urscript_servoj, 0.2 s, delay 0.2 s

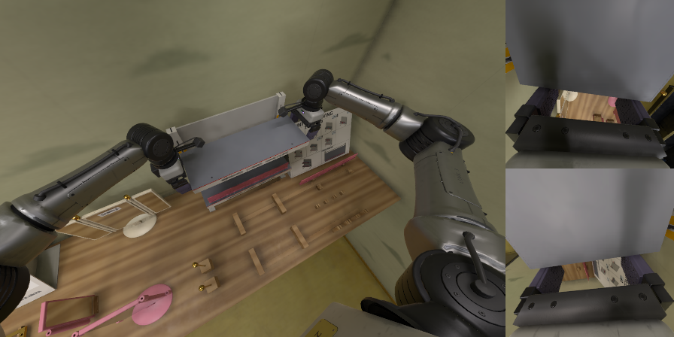R joints 67 70 -64 94 85 -93 -59, 502 -472 364, 1 5 -100, 99 -14 0, 94. L joints 93 13 -100 79 96 -79 -32, 570 -4 361, -1 -6 -100, -99 14 0, 94. Torso joints 484. Head -35 58. Camera 216 -39 839, 43 -30 -85, -57 -82 0
servoj([1.1642, 1.2180, -1.1100, 1.6439, 1.4845, -1.6254, -1.0382]) # right
rq_move(0) # right
servoj([1.6248, 0.2257, -1.7367, 1.3872, 1.6813, -1.3776, -0.5652]) # left
rq_move(0) # left
set_torso([0.484])
set_head([-0.6097, 1.0118])

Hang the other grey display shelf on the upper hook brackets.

servoj([1.1883, 1.1459, -1.1037, 1.5473, 1.4703, -1.6386, -1.0710]) # right
servoj([1.6091, 0.1669, -1.7191, 1.2519, 1.6884, -1.3854, -0.6351]) # left
set_head([-0.6073, 1.0120])
